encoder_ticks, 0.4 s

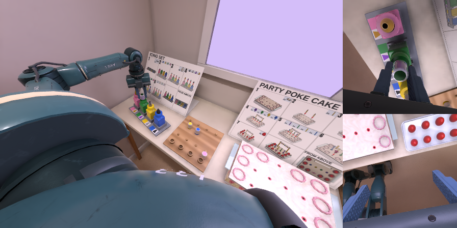R joints 96 87 -70 127 -73 111 -137, 300 -361 293, 0 0 -100, 0 -100 0, 110. L joints 46 82 -46 95 -95 91 -118, 400 497 142, 0 -1 -100, 79 -62 0, 25. Torso joints 404. Base. Head 38 46. Camera 93 49 533, 55 43 -72, 62 -79 0
3144,3038,1253,3493,1217,3306,491,110,2574,2978,1522,3124,965,3080,709,25,404,0,0,2048,2481,2572

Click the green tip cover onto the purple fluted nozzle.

3144,3038,1253,3493,1217,3306,491,110,2575,2976,1522,3121,964,3082,708,38,404,0,0,2048,2479,2572
